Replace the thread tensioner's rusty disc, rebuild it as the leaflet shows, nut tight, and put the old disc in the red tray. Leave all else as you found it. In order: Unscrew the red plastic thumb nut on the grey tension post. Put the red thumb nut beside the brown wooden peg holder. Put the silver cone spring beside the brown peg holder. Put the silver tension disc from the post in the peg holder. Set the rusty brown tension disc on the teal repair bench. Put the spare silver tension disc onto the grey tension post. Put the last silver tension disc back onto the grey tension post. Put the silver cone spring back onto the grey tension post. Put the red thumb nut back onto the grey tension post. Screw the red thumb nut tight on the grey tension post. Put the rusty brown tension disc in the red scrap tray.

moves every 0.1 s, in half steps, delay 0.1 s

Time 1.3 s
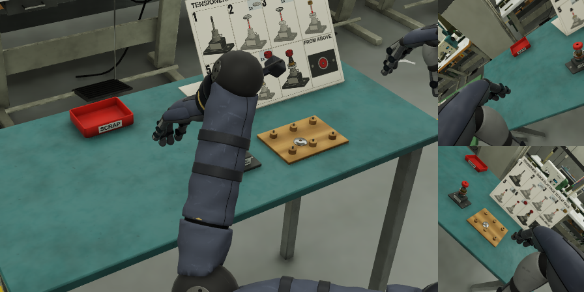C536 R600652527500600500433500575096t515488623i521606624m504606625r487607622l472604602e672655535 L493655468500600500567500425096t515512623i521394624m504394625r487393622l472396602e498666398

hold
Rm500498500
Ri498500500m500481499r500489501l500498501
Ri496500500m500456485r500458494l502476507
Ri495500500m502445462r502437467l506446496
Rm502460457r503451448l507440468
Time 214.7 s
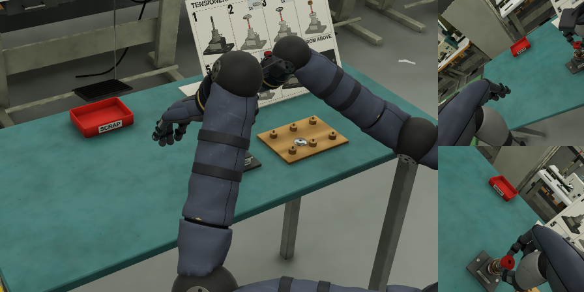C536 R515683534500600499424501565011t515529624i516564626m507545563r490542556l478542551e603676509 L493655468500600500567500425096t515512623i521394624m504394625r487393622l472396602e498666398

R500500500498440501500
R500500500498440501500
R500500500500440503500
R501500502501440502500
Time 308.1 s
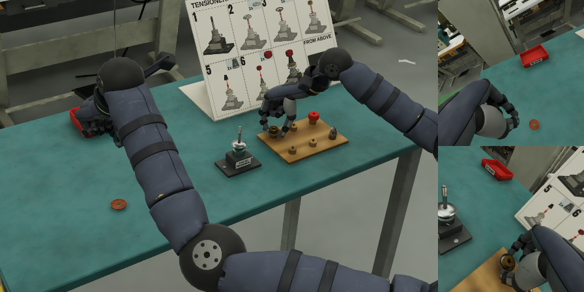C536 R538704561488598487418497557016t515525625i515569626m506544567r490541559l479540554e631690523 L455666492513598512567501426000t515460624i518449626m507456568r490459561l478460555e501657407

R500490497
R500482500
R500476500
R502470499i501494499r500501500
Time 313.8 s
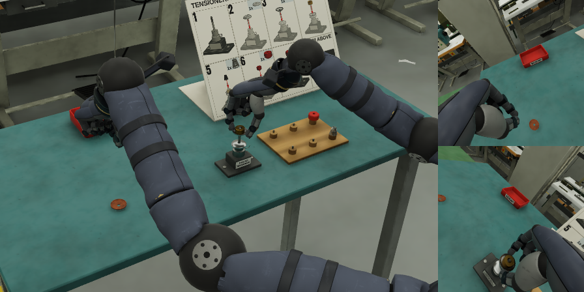C536 R516687534488598487418497557017t515526624i515569626m506544567r490542559l478540554e611680515 L455666492513598512567501426000t515460624i518449626m507456568r490459561l478460555e501657407

R500510500
R501510502
R503510500
R500510500
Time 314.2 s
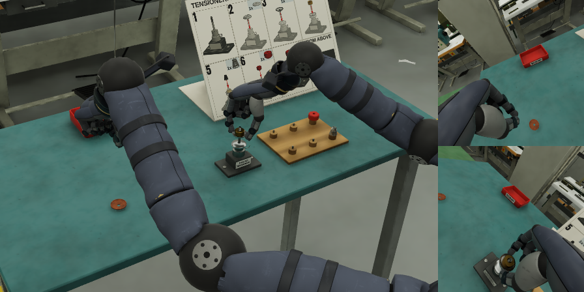C536 R516689534488598487418497557017t515526624i515569626m506544567r490542559l478540554e612681515 L455666492513598512567501426000t515460624i518449626m507456568r490459561l478460555e501657407

R500510500
R500508500
R500508500
R500510500
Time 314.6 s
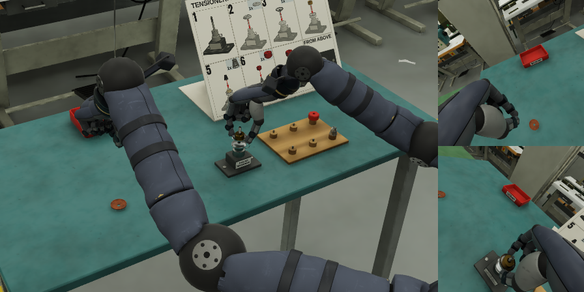C536 R516691534488598487418497557017t515526624i515569626m506544567r490542559l478540554e612682515 L455666492513598512567501426000t515460624i518449626m507456568r490459561l478460555e501657407

R500510500
R502510499
R502508499
hold
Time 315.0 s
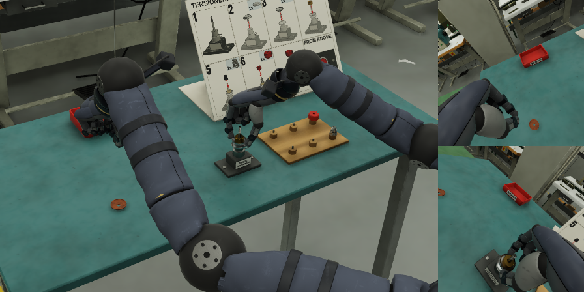C536 R516693534488598487418497557017t515526624i515569626m506544567r490542559l478540554e613684515 L455666492513598512567501426000t515460624i518449626m507456568r490459561l478460555e501657407

hold
R500500500t501505500i500495499
Rt500502500i500498500
Rt500499500i500501500
Rt500498500i500502500
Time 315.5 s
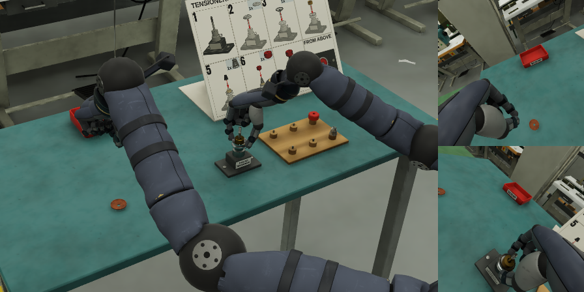C536 R516694534488598487418497557017t515525625i515569626m506544567r490542559l478540554e613684515 L455666492513598512567501426000t515460624i518449626m507456568r490459561l478460555e501657407

Rt500497500i500503500
Rt500496500i500504500
Rt500495500i500504500m500499503r500500502l500500502
Rm500499505r500500503
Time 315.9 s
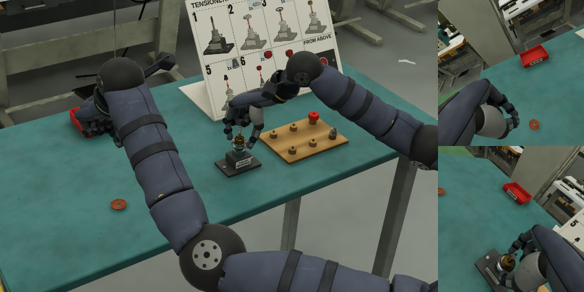C536 R516694534488598487418497557023t515521625i515574626m506544567r490542559l478540554e613684515 L455666492513598512567501426000t515460624i518449626m507456568r490459561l478460555e501657407

Rm500500505r500500503l500500503
Rm500500504
Rr500500502
Rm500500502l500500501
Rr500500502
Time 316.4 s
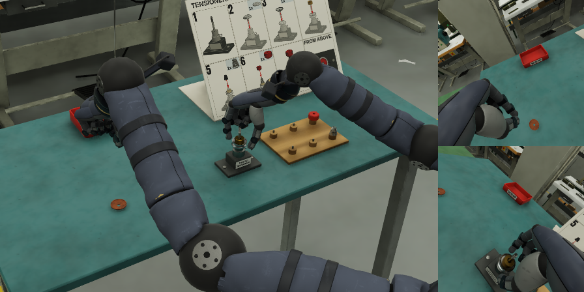C536 R516694534488598487418497557026t515518625i515575626m506543573r490542563l478540558e613684515 L455666492513598512567501426000t515460624i518449626m507456568r490459561l478460555e501657407

hold
Rr500499501l501499501
Rr500499501
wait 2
R500494500
R501484502
R503472500
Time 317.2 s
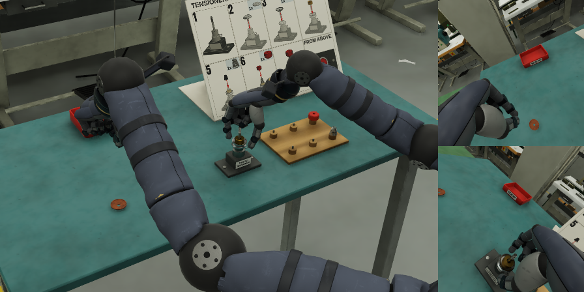C536 R516693534488598487418497557026t515518625i515575626m506544574r490541566l479539559e613684515 L455666492513598512567501426000t515460624i518449626m507456568r490459561l478460555e501657407

R505464503
R515458509e504472515
R527458514
R546472522500500497500
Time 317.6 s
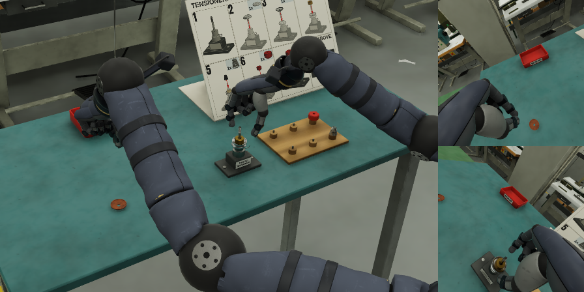C536 R518685535488598487418497557027t515518625i515576626m506544574r490541566l479539559e613679516 L455666492513598512567501426000t515460624i518449626m507456568r490459561l478460555e501657407

R564490528503500495500
R574504531506500495500
R575508532506500495500
R578508533505500493500
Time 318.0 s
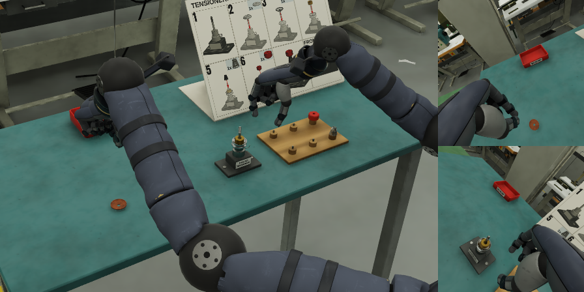C536 R533683541491599491418498557027t515518625i515576626m506544574r490541566l479539559e621681522 L455666492513598512567501426000t515460624i518449626m507456568r490459561l478460555e501657407

R580506533505498493500
R582508534505498493500
R583508536505500493500
R579508537505500493500
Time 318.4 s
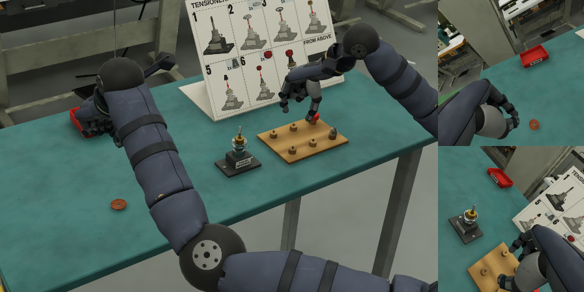C536 R550685549495600495417499556027t515518625i515576626m506544574r490541566l479539559e634685527 L455666492513598512567501426000t515460624i518449626m507456568r490459561l478460555e501657407

R574510535505500493500
R568512533505500493500
R561520528503500495500
R546532522503500497500
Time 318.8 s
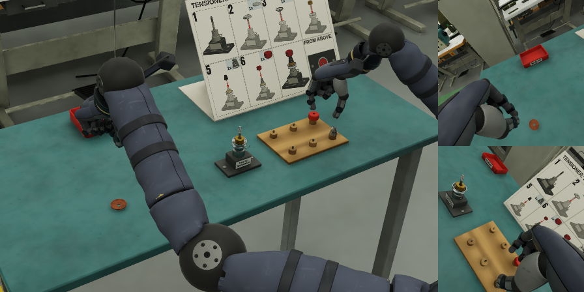C536 R566687557499600499417500556027t515518625i515576626m506544574r490541566l479539559e647687530 L455666492513598512567501426000t515460624i518449626m507456568r490459561l478460555e501657407

R531544513
R516546507
R505542503
R501530502
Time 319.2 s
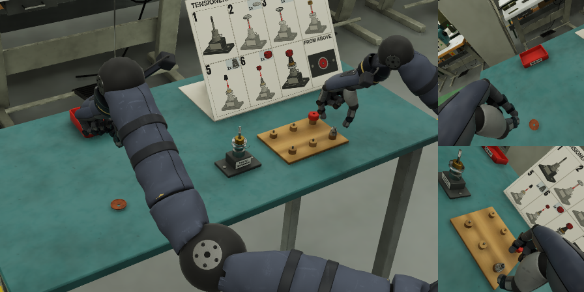C536 R572696559500600500417500556027t515518625i515576626m506544574r490541566l479539559e656692529 L455666492513598512567501426000t515460624i518449626m507456568r490459561l478460555e501657407

R500518500
R500508500
hold
R500500500
